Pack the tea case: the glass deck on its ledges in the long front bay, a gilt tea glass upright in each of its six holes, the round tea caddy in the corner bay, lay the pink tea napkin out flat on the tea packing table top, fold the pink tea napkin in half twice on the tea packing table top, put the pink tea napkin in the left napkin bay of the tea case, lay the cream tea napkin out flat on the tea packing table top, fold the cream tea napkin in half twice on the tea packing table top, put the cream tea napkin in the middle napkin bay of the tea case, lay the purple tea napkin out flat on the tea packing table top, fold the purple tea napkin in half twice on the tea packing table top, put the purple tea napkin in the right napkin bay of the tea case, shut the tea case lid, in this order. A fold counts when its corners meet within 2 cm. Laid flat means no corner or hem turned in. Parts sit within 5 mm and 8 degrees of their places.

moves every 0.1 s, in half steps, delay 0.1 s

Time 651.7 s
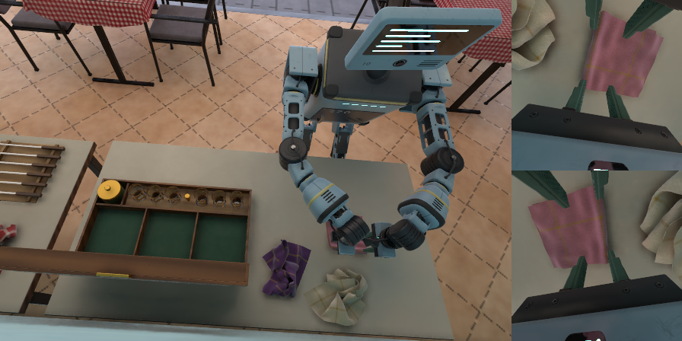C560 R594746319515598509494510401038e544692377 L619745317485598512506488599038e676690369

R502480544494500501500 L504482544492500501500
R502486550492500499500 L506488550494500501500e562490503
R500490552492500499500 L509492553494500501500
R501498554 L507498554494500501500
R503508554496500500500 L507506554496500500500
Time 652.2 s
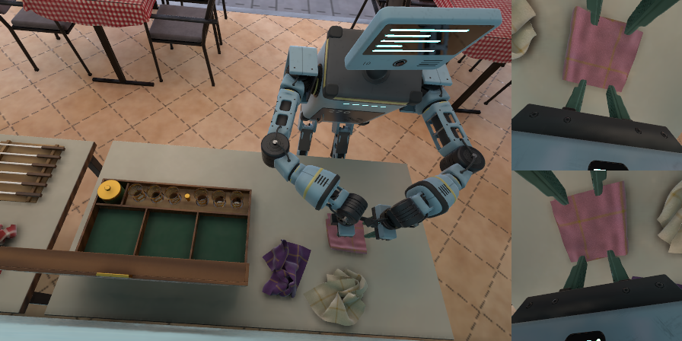C560 R595743331515599502493503400038e531692380 L620742329485599505505495600038e690688370

R502510552496500500500 L507508554498500500500
R504510552498500500500 L505510554498500500500
R504508548498500500500 L504508548496500500500
R504508542498500500500 L503508540
R503506530498500500500 L502506528e512498503
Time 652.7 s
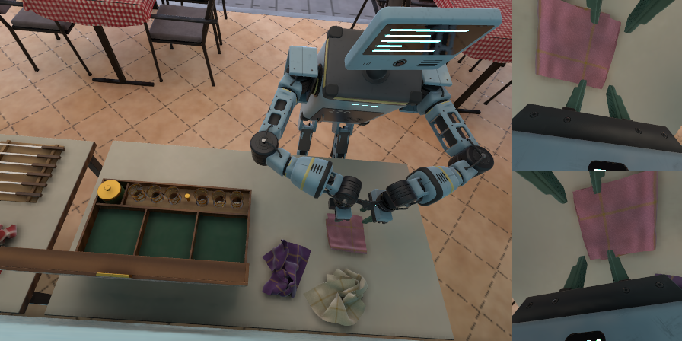C560 R595745345515599499493500400038e522695384 L621744343485599502505499600038e700690372

R501504516 L501504516500500500500e508494501
Re496494500
R500502502 L500500502
hold
hold
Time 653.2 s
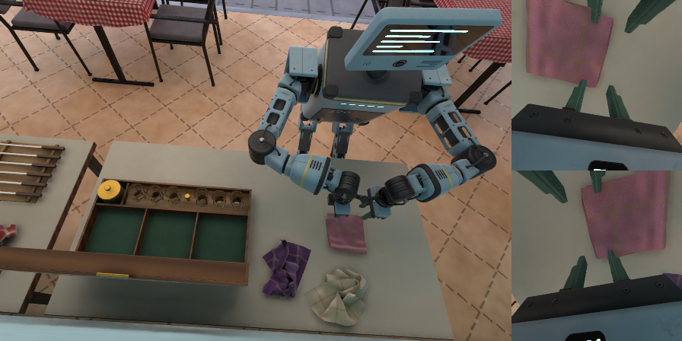C560 R596746348515599498493499400038e520695384 L621745346485599501505499600038e703689372

R500502500500500500503 L500504500
R500508500498500502496 L500508500498500498497
R498518502498500504500 L502516500498500496507
R496524502499500506496 L502524502497502494504
R494530501499500506500 L504532502497500494500
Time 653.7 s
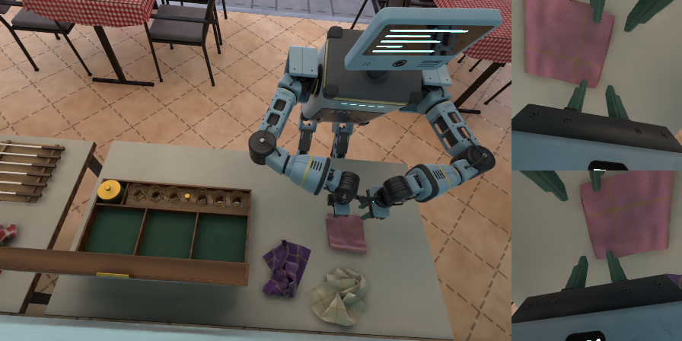C560 R595749348512599497493498400032e520696384 L622748346487599500506501600035e702691372

R494532501499500506497 L504534500497500494504
R494530503499500506500 L504530500497500494500
R496526502499500506500 L502526502497500494500
R498518502 L502520502499500494500
R498512502500500504500 L502512500
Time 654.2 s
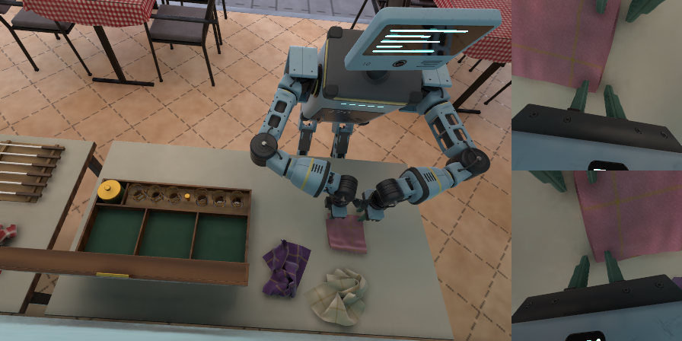C560 R594757349507600496493497400029e522699384 L623756346493600498506502600029e700694372

R498506502500500502500
L500500500498500500503
L500500500498500500503
L500500500500500500496
hold
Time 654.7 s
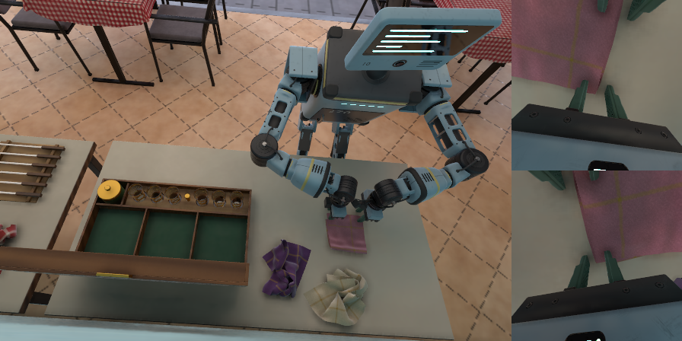C560 R594757349506600496493497400029e522699384 L623757346493600498506502600028e700694372

hold
hold
R502504498 L500504498
R502508498 L500510498
R502510498 L500512498
R500508498 L500510498
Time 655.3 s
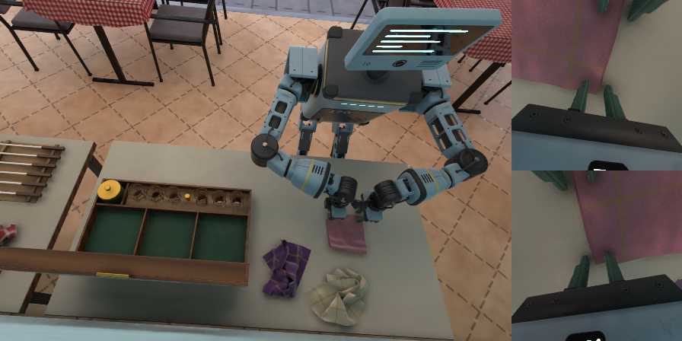C560 R594758349506600496493496400029e522700384 L623758346493600498506502600028e699695372

R500508498 L500510498
L500508500
R500506498
L500506500
hold
R500504500500500500496 L500506500502500500497
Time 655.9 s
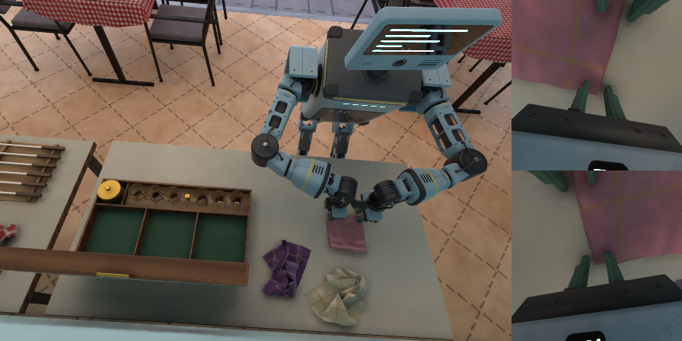C560 R594758348506600496493496400029e522700384 L623758346493600497506503600028e699695372

R500504498 L500504498
R500504496502500500496 L500504496500500500493
R500504496
R500504496500500500495 L502506498502500500495
L502506496
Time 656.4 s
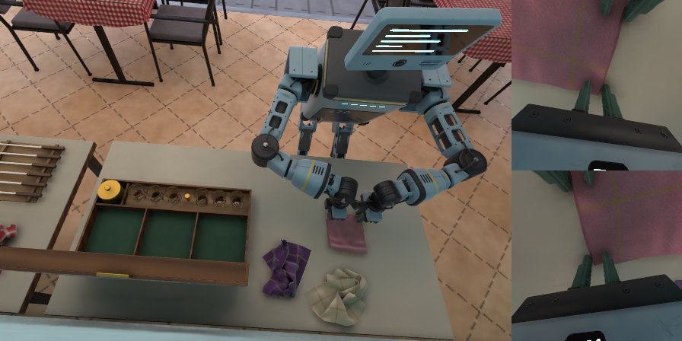C560 R594758348506600495493496400016e523700384 L622758345493600498505503600016e699695372

R498506496502500500497 L500504496502500500497
R497504494 L500506496
R499506494500500500496 L502506496500500500496
R500506496 L502506496
R500504496500500500497 L501506494500500500497
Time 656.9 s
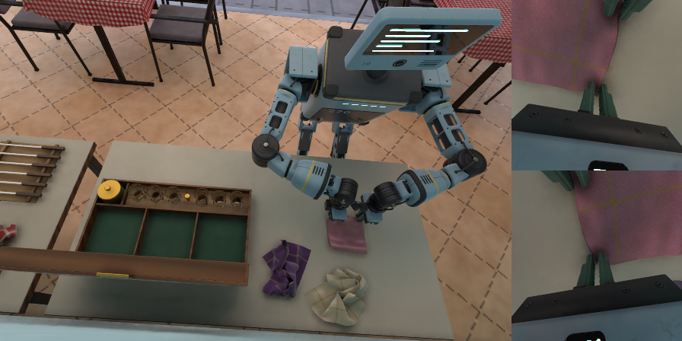C560 R594758347506600495493496400009e523700384 L622758344493600498505503600010e699695372

hold
R498506496 L500506496500500500497
R498506496 L501506494
R497504494502500500495 L502508496
L500508498
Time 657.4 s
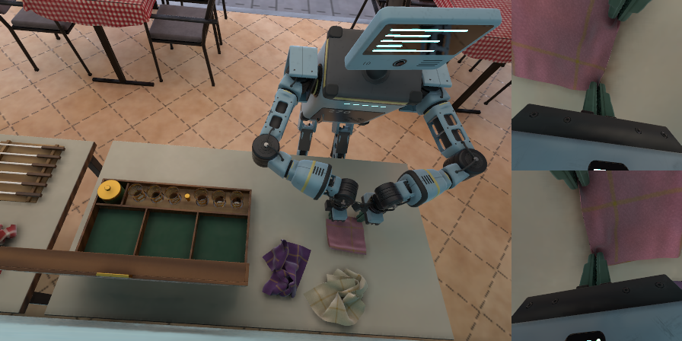C560 R594758346507600496493496400002e523700384 L622758343493600498505503600002e698695372

R498506496
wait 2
L502504498
R496504500
hold
R498506498
L502506498
hold
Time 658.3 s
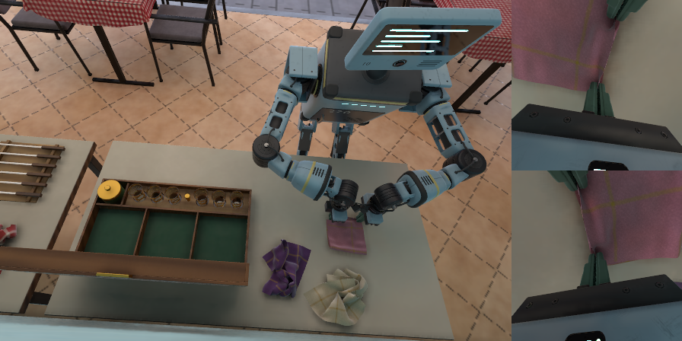C560 R594758345507600496493496400002e523700384 L622758343493600498506503600002e698695372

hold
L502504500
hold
hold
hold
R496504500 L502506498
hold
R498506500
L502504500
hold
hold
hold
hold
L502506498
hold
L502504500
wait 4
R498504500
L502506498
hold
R498506500 L502504500
hold
hold
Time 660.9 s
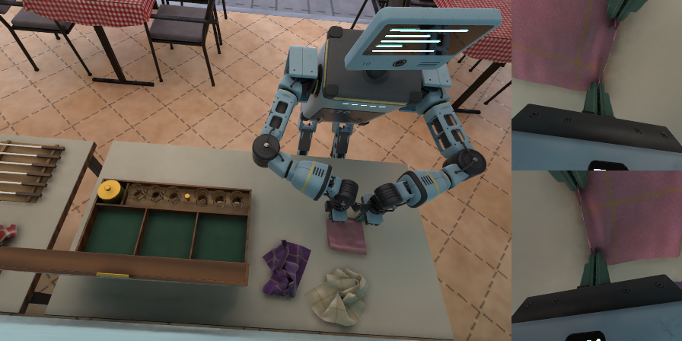C560 R594758345507600496493496400002e523700384 L622758343493600498506503600002e698695372

hold
hold
hold
L502506498
hold
hold
L502504500
hold
hold
R496504500
hold
R498506500 L502506498
hold
L502504500
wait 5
R498500498500500502500 L502502498
R498496496 L502498496
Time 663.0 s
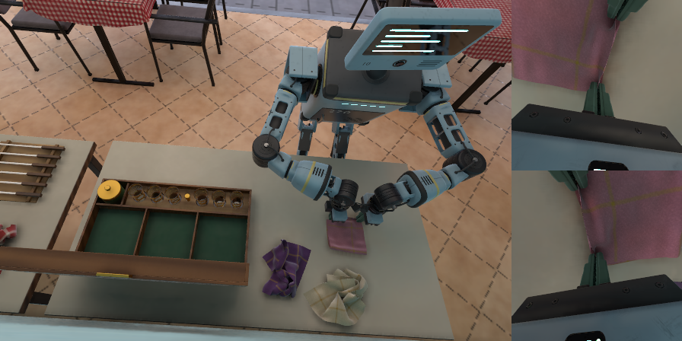C560 R594758345506600496494496400002e523700384 L622758343493600498506503600002e698695372

R497488492498500500500 L501490490498500498500
R497478488496500500500 L499480486496500498500
R499472484494500503500 L499474484494500501500
R500472480494500501500 L498472482494500501500
R500472476492500501500 L498472478494500501500
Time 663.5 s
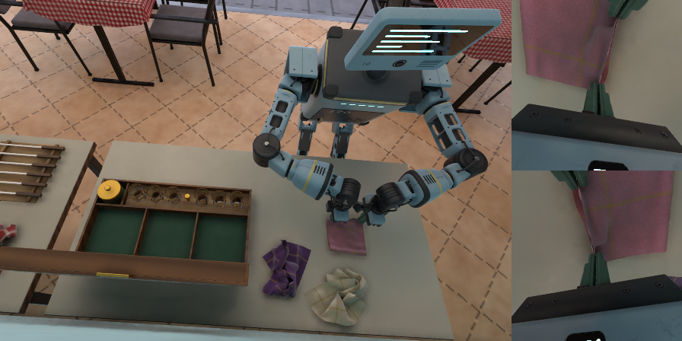C560 R594752342506599492494492400002e524697383 L622752339493600494505506600002e698692371

R498474476492500501500 L498472478492500501500
R498474474492500501500 L498474476492500501500
R498474474494500501500 L498474472494500501500
R498474476494500501500 L498474472494500501500
R500476476492500501500 L498474474492500501500
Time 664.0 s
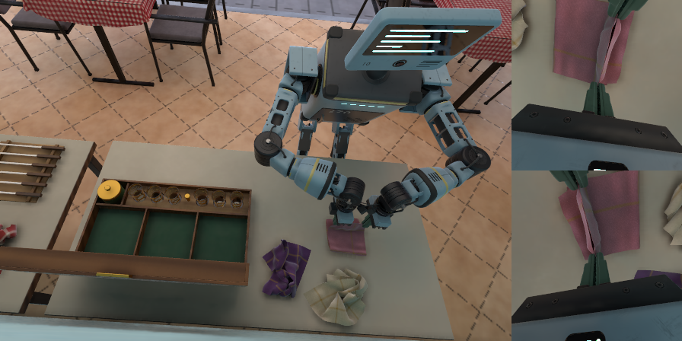C560 R593746335505599486494486401002e525694382 L622746333492599488505512599002e697689371

R500474474492500501500 L498476474492498501500
R500474474492500501500 L498476476492500501500
R498478476494500501500 L500478478494500501500e494482499
R498482480494500501500 L500482480494500501500
R499486484 L499486486
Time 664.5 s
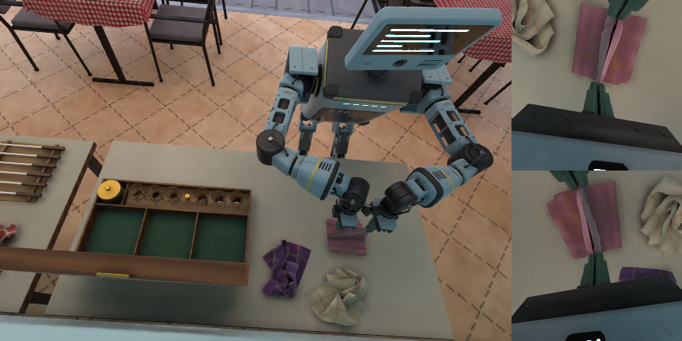C560 R593739328505598479494479402002e527689381 L621739326492598481505519598002e695684370

R499492492498500500500 L499492494498500500500
R500496496 L500496496
hold
hold
hold
R500494502 L500494502
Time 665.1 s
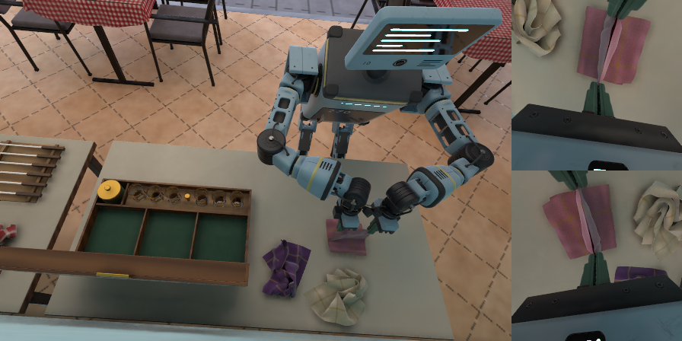C560 R593738327505598478494479402002e527689381 L621738325492598480505520598002e695684370

R500486502 L500486502502500500500
R500474502502500500500 L500474500504500500500
R502466502506500499500 L498464500504500500500
R502454502506500499500e508470495 L498454500506500499500
R500448500506500499500 L500448500508500499500
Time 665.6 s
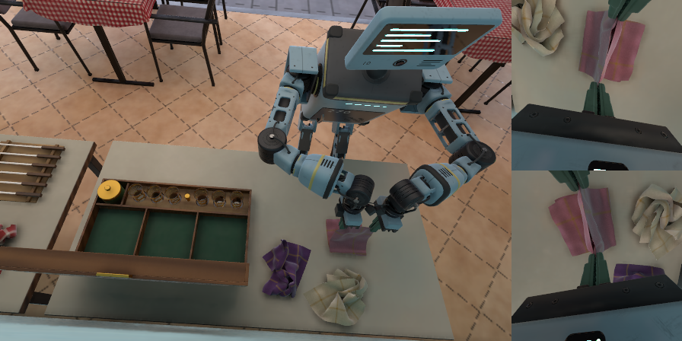C560 R593730328505598481494482402002e528684380 L621730325492598484505517598002e694681370

R498448502508500499500 L502446500506500499500e492468501
R498448502508500499500 L502446500506500499500
R500450502506500499500 L500450504508500499500
R501450506506500499500 L501452506506500499500
R499448510 L501450510504500500500
